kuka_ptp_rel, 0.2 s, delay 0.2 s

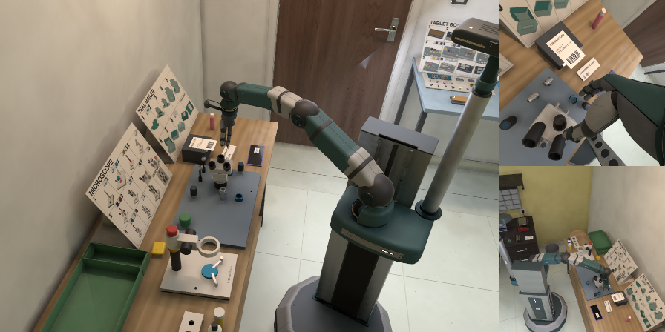R joints 102 58 48 74 57, -35 -648 195, 56 22 -80, -74 -29 -60, 76, tips 15 2 124, 24 92 126, 7 92 126. Torso joints 660. Base. Camera 1155 125 1321, -66 -36 -66, -51 86 4

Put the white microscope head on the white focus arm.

PTP_REL {A1 -0.26, A2 -0.28, A3 1.26, A4 -1.05, A5 0.04}
GRIP(75.7)
